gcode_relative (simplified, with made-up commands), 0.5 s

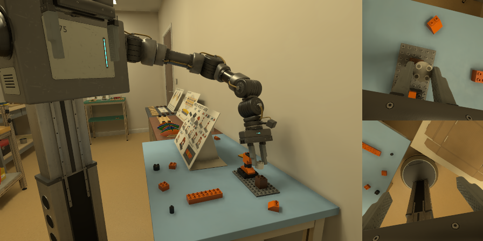R 364 -132 486, 0 0 -100, 0 -100 0, 110. L 614 337 111, 26 -27 -93, -71 -70 1, 30. Camera 739 -378 439, -53 81 -23, 84 54 -3

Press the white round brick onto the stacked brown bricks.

T1 G91 G1 X0.0 Y0.1 Z0.0
T2 G91 G1 X6.4 Y4.2 Z-1.4 A0.0 B0.0 C0.0 S19.6
